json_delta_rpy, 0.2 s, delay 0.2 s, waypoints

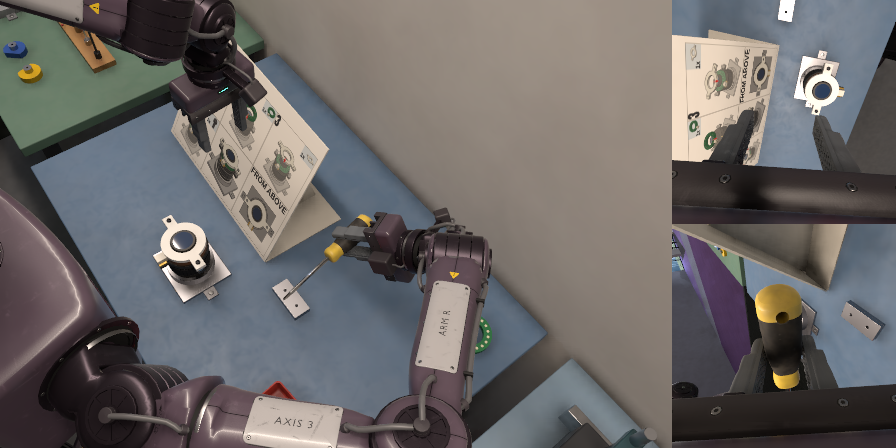R 482 -193 1094, -18 84 -51, 2 -52 -86, 32. L 428 15 1259, 0 0 -100, -99 14 0, 56. Base. Camera 73 -474 1937, 43 32 -85, 64 -77 4

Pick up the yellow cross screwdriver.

{"right": {"position": {"x": -16.4, "y": 17.5, "z": 11.3}, "rotation": {"roll": 7.0, "pitch": -14.1, "yaw": 5.8}, "grip": 0.00}, "left": {"position": {"x": -5.3, "y": -13.3, "z": -4.9}, "rotation": {"roll": 0.2, "pitch": 0.1, "yaw": -14.2}}, "base": {"forward": -0.3, "left": 0.5, "turn_left": 0.0}}
